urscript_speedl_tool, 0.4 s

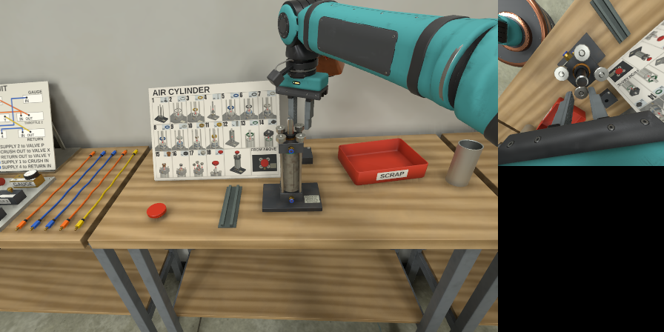R 101 312 644, 0 100 0, -82 -1 58, 28. Base. Camera 539, -5 56 83, 100 9 0

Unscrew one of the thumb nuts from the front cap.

speedl(in_tool([0.004, -0.006, 0.001, 0.01, -0.01, 2.09]), a=5)
rq_move(190)
set_base([0.000, 0.000, 0.000])
